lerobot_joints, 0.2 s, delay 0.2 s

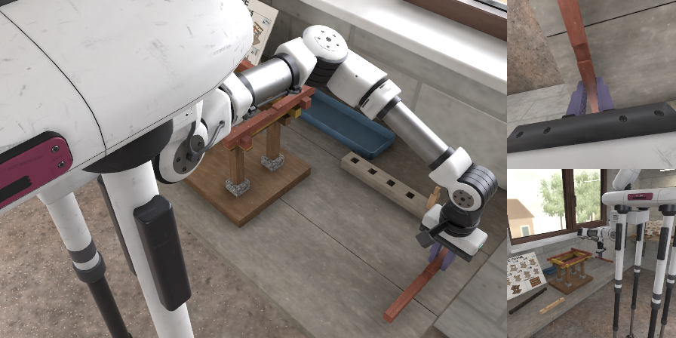R joints -7 87 112 93 95 68 -88, 650 -316 50, 0 0 -100, 0 100 0, 17. Torso joints 685. Base. Camera -30 -476 925, 48 51 -72, 72 -69 -1
{"j1.pos": -7.5, "j2.pos": 86.7, "j3.pos": 112.4, "j4.pos": 93.3, "j5.pos": 95.0, "j6.pos": 67.7, "j7.pos": -87.6, "grip.pos": 16, "t1.pos": 685.4, "forward.pos": 0.0, "left.pos": 0.0, "turn_left.pos": 0.0}

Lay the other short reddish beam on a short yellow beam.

{"j1.pos": -9.0, "j2.pos": 91.3, "j3.pos": 108.5, "j4.pos": 96.9, "j5.pos": 91.0, "j6.pos": 71.3, "j7.pos": -88.1, "grip.pos": 0, "t1.pos": 685.5, "forward.pos": 0.0, "left.pos": 0.0, "turn_left.pos": 0.0}
